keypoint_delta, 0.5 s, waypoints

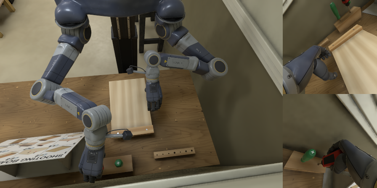R -142 628 10, -8 99 -8, -13 -9 -99, 30, tips -9 21 120, 21 62 124, 5 71 125, -11 79 122, -28 65 110. L 58 696 314, 0 100 0, -12 0 99, 64, tips 15 -7 124, 21 -86 125, 5 -86 125, -12 -86 122, -27 -88 109. Base. Camera 819, 2 89 46, 100 -2 0

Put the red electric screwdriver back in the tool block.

R500528501498498487502502516t518543486i499480492m499484494r500494499l500500500 L500500500501500496500500505t500500500m500500500r500500500
